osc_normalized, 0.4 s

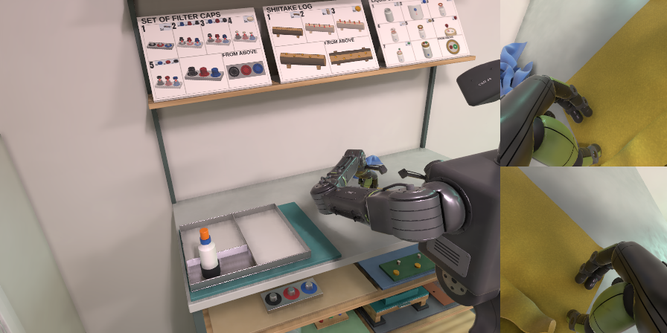R 403 -192 15, -1 1 -100, 72 -69 -2, 33, tips 15 23 124, 23 71 125, 6 71 125, -10 40 66, -21 39 59. L 572 -67 16, -1 2 -100, -46 89 2, 34, tips 15 -22 125, 24 -71 125, 6 -71 125, -10 -40 66, -22 -39 59. Base. Camera -406 671 699, 88 -23 -41, -28 -95 -9

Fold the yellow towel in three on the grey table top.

[-0.023, 0.019, -0.002, 0.000, 0.000, 0.000, -0.01, -0.001, -0.047, 0.001, 0.005, 0.063, 0.000, -0.001, 0.066, -0.003, 0.000, 0.000, 0.000, 0.000, 0.000, 0.000, -0.009, 0.025, -0.006, 0.000, 0.000, 0.000, -0.02, -0.003, 0.052, 0.001, 0.007, -0.062, -0.001, -0.006, -0.059, -0.002, 0.000, 0.000, 0.000, 0.000, 0.000, 0.000, 0.000, 0.000, 0.000]
